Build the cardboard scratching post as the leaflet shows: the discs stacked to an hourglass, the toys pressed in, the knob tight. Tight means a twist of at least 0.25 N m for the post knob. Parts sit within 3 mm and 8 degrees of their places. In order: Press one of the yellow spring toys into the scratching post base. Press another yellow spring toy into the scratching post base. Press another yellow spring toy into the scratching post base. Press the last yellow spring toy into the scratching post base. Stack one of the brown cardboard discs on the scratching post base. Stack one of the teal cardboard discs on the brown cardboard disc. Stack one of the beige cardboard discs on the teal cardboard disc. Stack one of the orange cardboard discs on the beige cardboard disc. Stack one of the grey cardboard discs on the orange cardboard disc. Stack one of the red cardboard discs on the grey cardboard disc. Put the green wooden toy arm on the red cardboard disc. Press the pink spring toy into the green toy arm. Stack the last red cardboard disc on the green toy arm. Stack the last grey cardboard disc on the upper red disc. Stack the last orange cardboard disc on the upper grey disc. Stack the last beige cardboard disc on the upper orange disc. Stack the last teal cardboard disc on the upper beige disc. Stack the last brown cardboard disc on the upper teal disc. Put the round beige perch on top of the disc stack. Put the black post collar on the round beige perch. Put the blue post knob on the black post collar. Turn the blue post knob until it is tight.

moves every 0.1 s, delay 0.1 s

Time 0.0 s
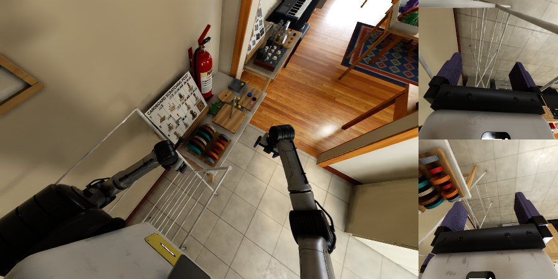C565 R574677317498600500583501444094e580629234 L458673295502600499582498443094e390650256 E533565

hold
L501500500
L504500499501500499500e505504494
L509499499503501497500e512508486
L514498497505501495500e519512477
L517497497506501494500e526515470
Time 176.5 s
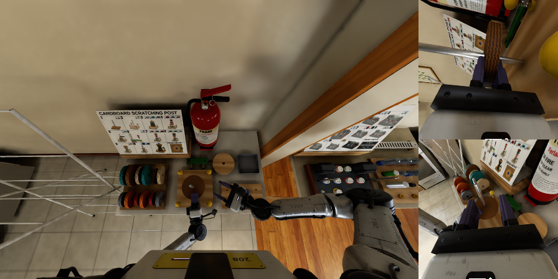C569 R507657255413529541543503590042e627621239 L480708247488502599498600497017e433654174 E500569

L500513501
L500510501
L500505501
hold
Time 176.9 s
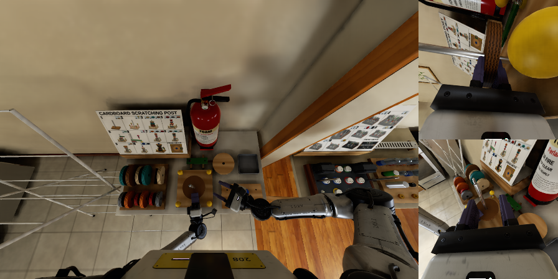C569 R507657255413529541543503590042e627621239 L480712247488502599498600497017e435655177 E500569

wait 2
L500500501500500500540
L500500501500500500540
L500500501500500500540
L500500501500500500540
L500500501500500500540
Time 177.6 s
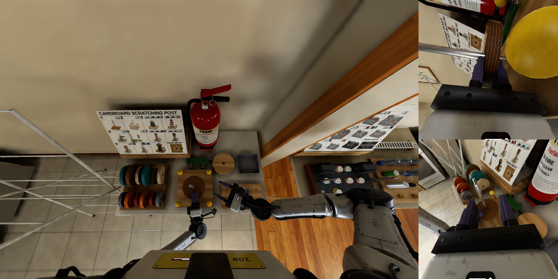C569 R507657255413529541543503590042e627621239 L480712247488502599498600497028e435655177 E500569

L500500500500500500540
L500500499500500500540
L500500499500500500539
L500500500
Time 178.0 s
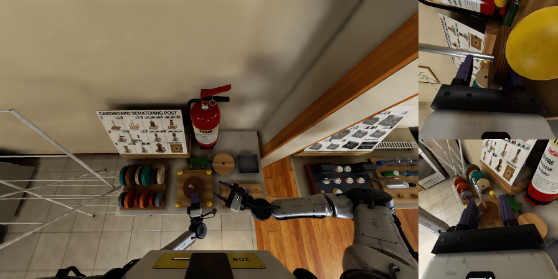C569 R507657255413529541543503590042e627621239 L480712247488502599498600497068e435655177 E500569

hold
hold
hold
hold
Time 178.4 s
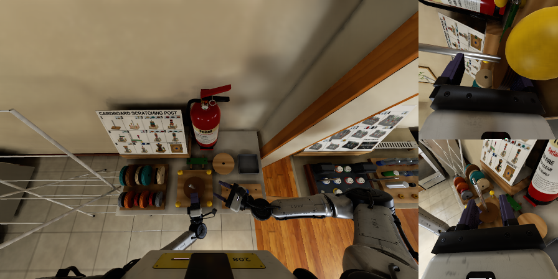C569 R507657255413529541543503590042e627621239 L481712247488503599498600497085e435655177 E500569

hold
L500499494
L501499488
L502499484
L502499485
L502499486
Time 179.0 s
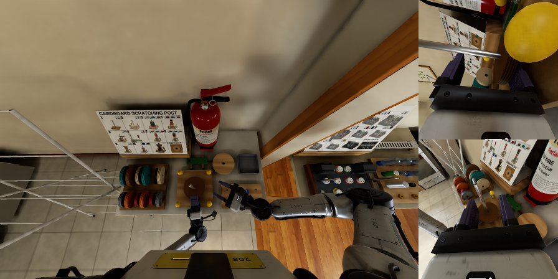C569 R507657255413529541543503590042e627621239 L481712242488503599498600497085e435654174 E500569

L501499486
L501500486
L501500488
L501500493
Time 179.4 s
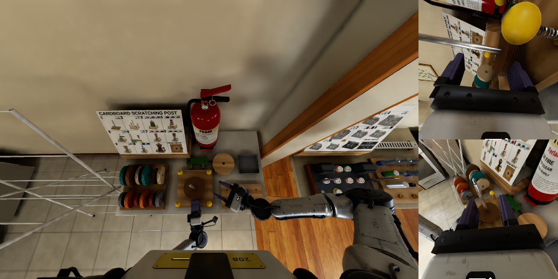C569 R507657255413529541543503590042e627621239 L482712237488503599498600497085e435653171 E500569

hold
hold
hold
L497484498498498497495
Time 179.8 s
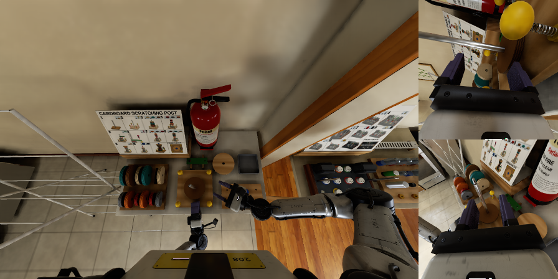C569 R507657255413529541543503590042e627621239 L482712235488502599498600497085e435653171 E500569

L493469497496496494500
L486468497493493491495
L481473501491491489500
L480477504491491487500
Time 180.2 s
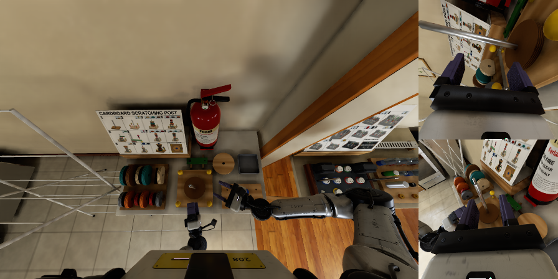C569 R507657255413529541543503590042e627621239 L477699235480514597511599488080e427647160 E500569

L480481505491490487495
L478483506491490487500
L477483507491490487500
L476485508491490487500
